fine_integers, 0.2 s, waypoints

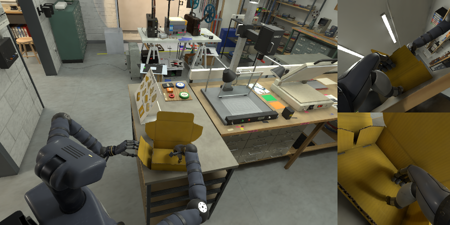R 655 2 877, 0 0 -100, 52 86 0, 44, tips 15 17 124, 21 77 125, 4 77 125, -13 77 122, -27 79 109. L 483 193 923, 63 -70 -33, -21 25 -95, 58, tips 15 -10 124, 21 -83 125, 4 -84 126, -13 -84 122, -27 -86 110. Base. Camera 3 -386 1860, 62 47 -63, 65 -76 8
65457,213,87750,8395,30261,7,4416,1493,1748,12441,2100,7663,12532,410,7664,12516,-1282,7658,12191,-2717,7877,10901,48298,19264,92340,-8011,21153,-15037,5820,1518,-1047,12427,2088,-8302,12522,407,-8433,12573,-1273,-8365,12197,-2727,-8600,10962,0,0,0

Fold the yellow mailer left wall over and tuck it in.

65452,104,86945,8385,30290,-2,4527,1434,1726,12464,2152,7675,12568,409,7676,12521,-1278,7604,12192,-2729,7888,10899,49372,18243,93343,-8087,21769,-14670,5880,1550,-1063,12425,2085,-8320,12522,320,-8505,12577,-1270,-8382,12199,-2726,-8597,10963,-7,0,4
